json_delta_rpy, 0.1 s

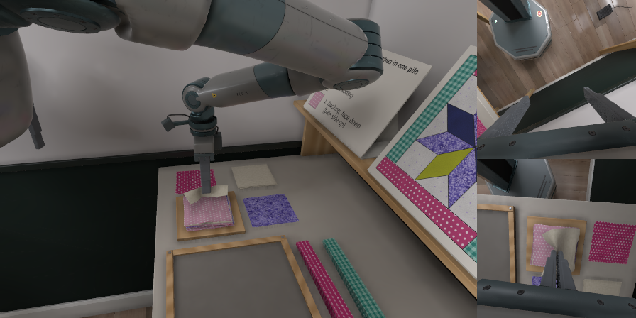R 457 -249 93, -2 -1 -100, 96 26 -3, 3. L 442 276 194, 0 0 -100, 0 100 0, 128. Base. Camera -222 -438 598, 85 13 -51, 15 -99 1

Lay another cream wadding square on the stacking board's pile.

{"right": {"position": {"x": -3.3, "y": -0.3, "z": -7.7}, "rotation": {"roll": -0.1, "pitch": 0.5, "yaw": 0.0}, "grip": 0.00}}
